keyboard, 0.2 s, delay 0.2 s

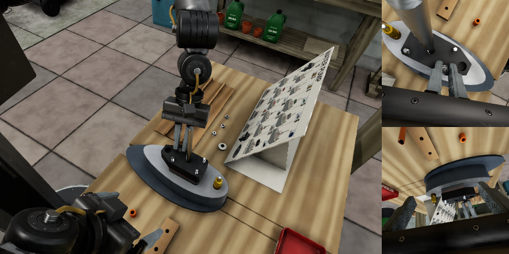R -87 477 160, 35 81 47, -80 0 60, 110. L 0 522 362, -12 90 -43, -97 0 26, 12. Base. Camera 1468, 4 77 63, 100 -5 0

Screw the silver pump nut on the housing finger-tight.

L> e4 x12
